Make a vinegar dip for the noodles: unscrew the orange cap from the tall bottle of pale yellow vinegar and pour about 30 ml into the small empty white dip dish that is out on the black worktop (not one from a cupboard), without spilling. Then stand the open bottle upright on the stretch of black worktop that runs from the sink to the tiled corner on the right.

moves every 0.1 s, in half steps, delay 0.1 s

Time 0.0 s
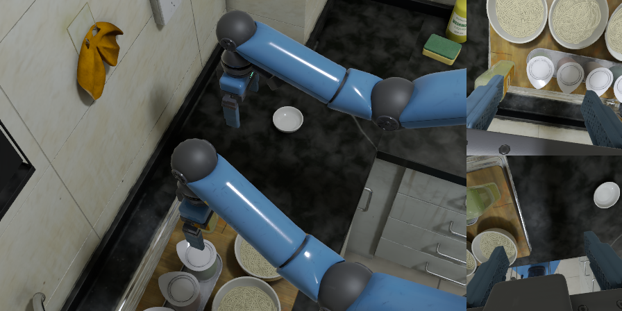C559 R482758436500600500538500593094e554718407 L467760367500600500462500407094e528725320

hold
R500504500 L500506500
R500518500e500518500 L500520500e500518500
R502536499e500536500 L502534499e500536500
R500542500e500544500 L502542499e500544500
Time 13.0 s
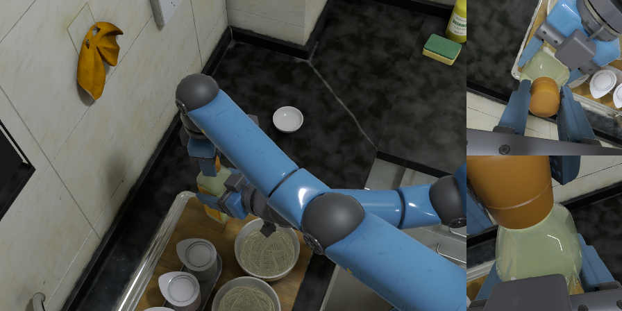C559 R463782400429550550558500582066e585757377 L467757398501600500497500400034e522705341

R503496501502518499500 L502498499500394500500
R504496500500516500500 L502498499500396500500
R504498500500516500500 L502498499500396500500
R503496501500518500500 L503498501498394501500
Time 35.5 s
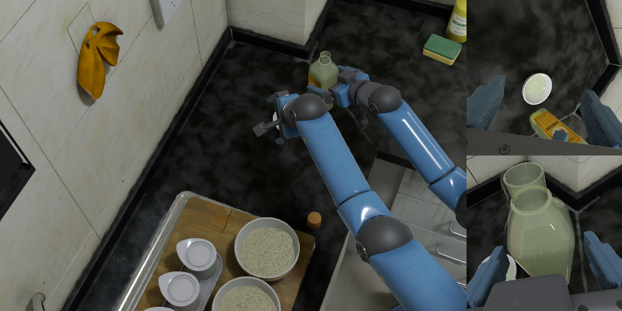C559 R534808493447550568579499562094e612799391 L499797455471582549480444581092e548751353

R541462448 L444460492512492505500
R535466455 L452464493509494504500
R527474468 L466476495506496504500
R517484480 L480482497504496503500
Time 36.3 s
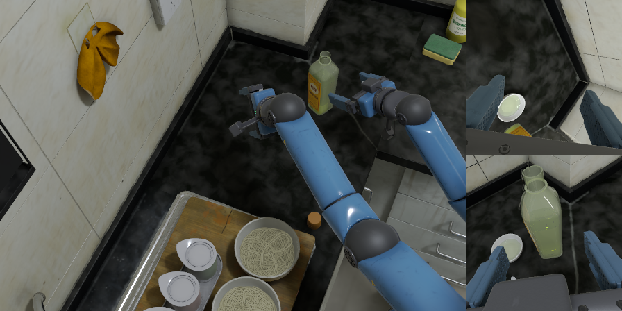C559 R545798479447549569579499562094e621800380 L484787453464576554477436573092e543750351

hold
R499498498
hold
hold
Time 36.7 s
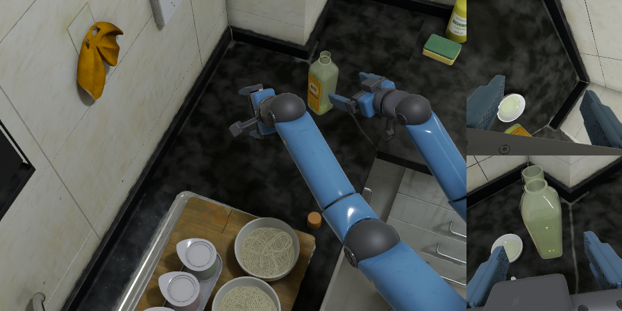C559 R545798479447549569579499562094e621800380 L484787453464575554477436573092e543750351

hold
hold
hold
hold
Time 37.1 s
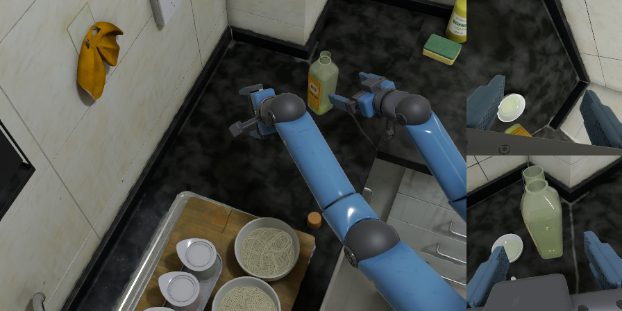C559 R545798479447549569579499562094e621800380 L484787453464576554477436573092e543750351

hold
hold
hold
hold
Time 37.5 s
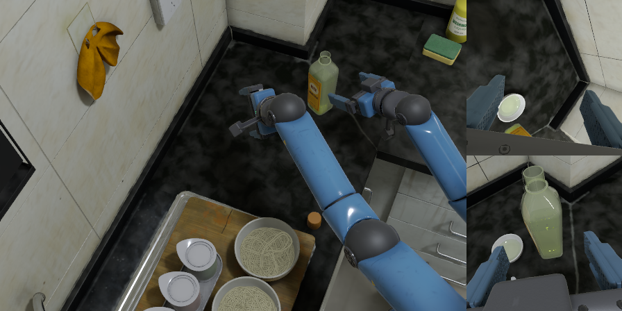C559 R545798479447549569579499562094e621800380 L484787453464576554477436573092e543750351

hold
hold
hold
hold
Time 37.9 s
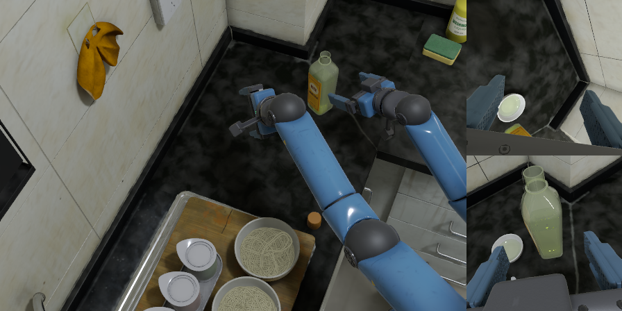C559 R545798479447549569579499562094e621800380 L484787453464576554477436573092e543750351

done
